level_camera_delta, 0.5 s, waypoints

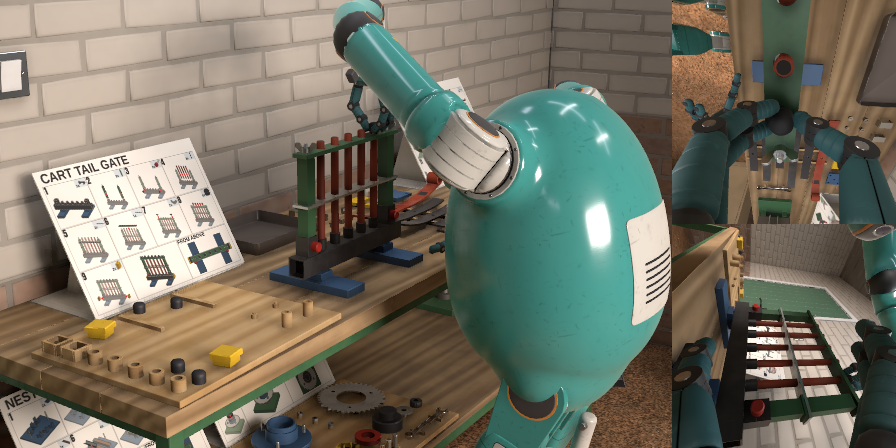R 232 561 1998, -75 -21 -62, 28 -96 -2, 126, tips 0 -75 146, 12 74 147, -12 74 147. L 76 372 2051, 6 100 1, -81 4 58, 14, tips 0 16 144, 12 -12 145, -12 -17 145. Base. Camera 1523, 0 28 96, 100 1 0

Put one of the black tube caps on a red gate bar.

R500500501t500500500i500500500m500500500 L501502501500500500520t500509501i500484501m500493501
